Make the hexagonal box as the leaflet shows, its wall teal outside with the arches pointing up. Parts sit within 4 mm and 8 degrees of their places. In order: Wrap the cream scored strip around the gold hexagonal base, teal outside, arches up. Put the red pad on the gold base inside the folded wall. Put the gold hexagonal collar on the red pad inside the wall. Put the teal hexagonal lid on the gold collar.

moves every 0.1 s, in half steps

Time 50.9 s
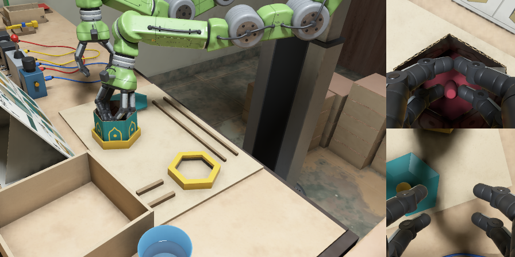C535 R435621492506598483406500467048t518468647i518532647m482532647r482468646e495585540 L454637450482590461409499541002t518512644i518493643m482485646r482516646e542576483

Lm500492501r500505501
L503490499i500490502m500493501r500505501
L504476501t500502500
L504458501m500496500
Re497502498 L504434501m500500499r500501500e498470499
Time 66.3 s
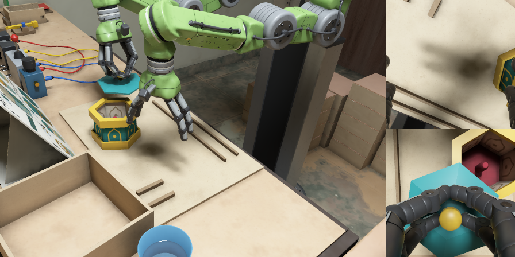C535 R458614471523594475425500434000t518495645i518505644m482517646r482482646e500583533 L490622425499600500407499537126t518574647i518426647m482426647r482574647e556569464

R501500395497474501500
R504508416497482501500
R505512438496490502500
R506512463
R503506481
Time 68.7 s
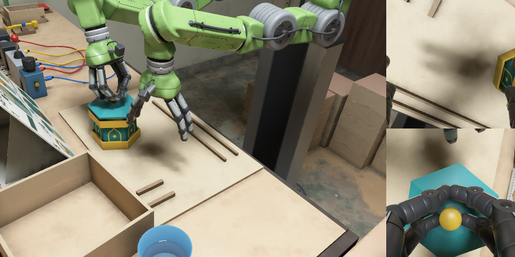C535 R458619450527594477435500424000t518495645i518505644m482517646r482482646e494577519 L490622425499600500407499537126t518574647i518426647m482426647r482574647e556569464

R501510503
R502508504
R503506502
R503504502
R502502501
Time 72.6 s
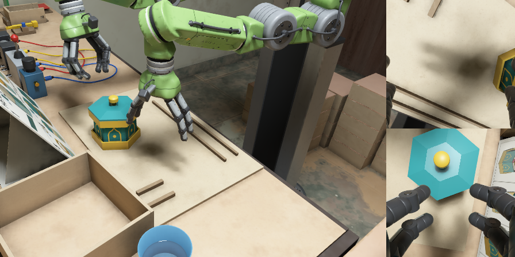C535 R440606460526594477435500424041t518471646i518528646m482529646r482471647e483566522 L490622425499600500407499537126t518574647i518426647m482426647r482574647e556569464

hold
hold
hold
hold
hold
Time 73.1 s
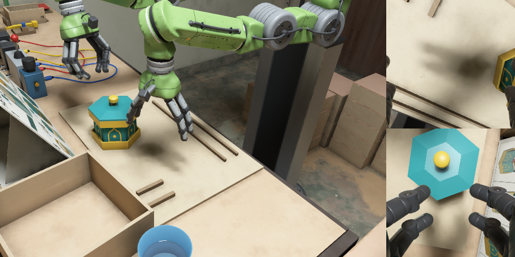C535 R440606460526594477435500424041t518471646i518528646m482529646r482471647e483566522 L490622425499600500407499537126t518574647i518426647m482426647r482574647e556569464

done
